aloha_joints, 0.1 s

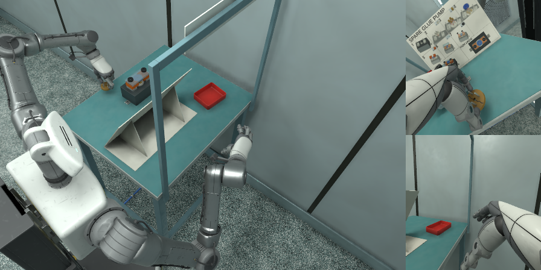R joints 27 24 -3 129 38 -74 41, 644 -168 165, 34 63 -70, 89 2 45, 104, tips 9 -10 133, 25 112 135, 7 113 135, -11 113 131. L joints 80 95 -94 90 144 -68 -89, 514 522 49, 0 0 -100, -11 99 0, 28, tips 15 -20 123, 17 -80 124, 7 -48 68, -11 -47 60. Torso joints 639. Base. Camera -19 -591 1220, 45 39 -80, 70 -71 5
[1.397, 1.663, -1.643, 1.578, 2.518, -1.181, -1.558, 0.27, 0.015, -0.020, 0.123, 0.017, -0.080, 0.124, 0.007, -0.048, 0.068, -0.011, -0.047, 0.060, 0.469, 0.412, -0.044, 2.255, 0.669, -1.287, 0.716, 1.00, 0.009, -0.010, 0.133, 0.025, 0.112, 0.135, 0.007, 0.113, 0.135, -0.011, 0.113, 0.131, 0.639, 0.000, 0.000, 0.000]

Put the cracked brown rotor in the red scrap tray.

[1.461, 1.684, -1.654, 1.583, 2.518, -1.225, -1.521, 0.12, 0.016, -0.035, 0.119, 0.019, -0.065, 0.119, 0.007, -0.048, 0.068, -0.011, -0.046, 0.061, 0.464, 0.411, -0.045, 2.255, 0.668, -1.283, 0.713, 1.00, 0.009, -0.010, 0.133, 0.025, 0.112, 0.135, 0.007, 0.113, 0.135, -0.011, 0.113, 0.131, 0.641, 0.000, 0.000, 0.000]
